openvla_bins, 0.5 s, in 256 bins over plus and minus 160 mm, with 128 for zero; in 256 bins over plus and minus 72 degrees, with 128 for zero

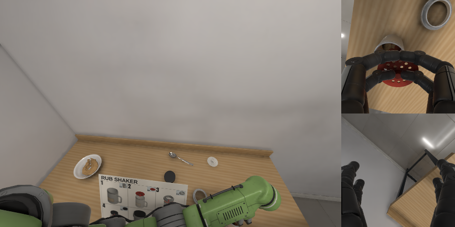R 883 393 372, 24 71 67, -81 53 -27, 126, tips 18 -74 147, 18 74 147, -18 74 147, -18 -74 147. L 285 446 540, -3 76 65, -27 -63 73, 0, tips 19 8 130, 18 -4 130, -18 -12 130, -18 12 130. Base. Head 6 41. Camera 843, 0 -75 -66

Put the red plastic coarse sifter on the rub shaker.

128 128 128 128 128 128 255 128 128 128 128 128 128 128 128 128 128 128 128 126 148 123 128 130 130 0 128 128 128 128 128 128 128 128 128 128 128 128 128 128 128 128 128
